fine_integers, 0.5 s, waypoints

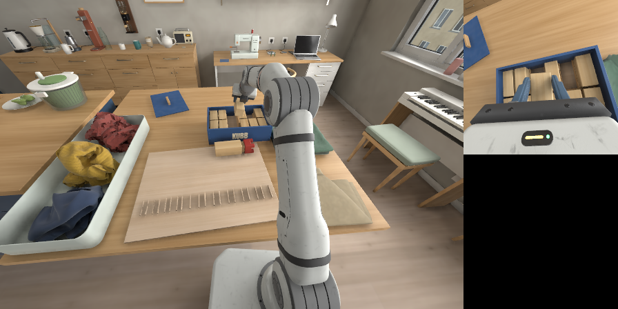R 829 151 1032, 59 20 -78, 9 -98 -19, 44. Base. Head 3 46. Camera 5 154 1465, 70 3 -72, 5 -100 0
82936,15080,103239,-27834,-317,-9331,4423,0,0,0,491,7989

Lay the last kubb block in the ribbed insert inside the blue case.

89464,9135,102325,-28747,-1958,-11280,3430,-15,4,0,478,7989
